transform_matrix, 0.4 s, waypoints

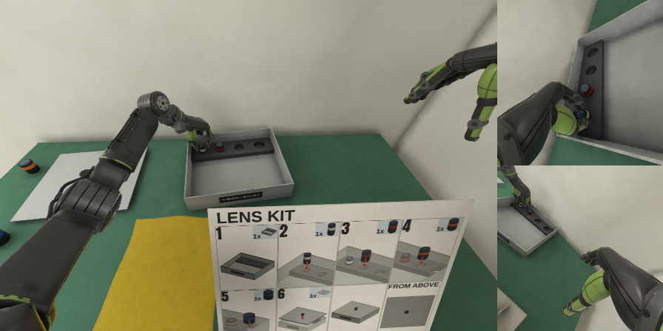R 396 -350 337, 1 1 -100, 97 25 1, 96, tips 15 -12 123, 21 106 124, 4 106 125, -13 107 122, -28 104 102. L 651 149 52, -1 1 -100, -62 79 1, 16, tips 15 -31 124, 23 -60 125, 6 -63 126, -10 -43 56, -22 -42 51. Base. Camera 103 -4 530, 68 -2 -73, -3 -100 0
right matrix: -0.253 0.967 0.012 0.396 0.967 0.253 0.012 -0.350 0.008 0.014 -1.000 0.337; gripper: 0.096; thumb: 0.015 -0.012 0.123; index: 0.021 0.106 0.124; middle: 0.004 0.106 0.125; ring: -0.013 0.107 0.122; little: -0.028 0.104 0.102
left matrix: -0.787 -0.617 -0.007 0.651 -0.617 0.787 0.008 0.149 0.000 0.011 -1.000 0.052; gripper: 0.016; thumb: 0.015 -0.031 0.124; index: 0.023 -0.060 0.125; middle: 0.006 -0.063 0.126; ring: -0.010 -0.043 0.056; little: -0.022 -0.042 0.051
base: 0.000 0.000 0.000

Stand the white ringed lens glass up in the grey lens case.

right matrix: -0.253 0.967 0.012 0.396 0.967 0.253 0.010 -0.350 0.007 0.014 -1.000 0.337
left matrix: -0.787 -0.617 -0.007 0.650 -0.617 0.787 0.008 0.150 0.001 0.011 -1.000 0.043; gripper: 0.000; thumb: 0.014 -0.047 0.119; index: 0.022 -0.055 0.124; middle: 0.006 -0.052 0.121; ring: -0.010 -0.042 0.056; little: -0.021 -0.041 0.051
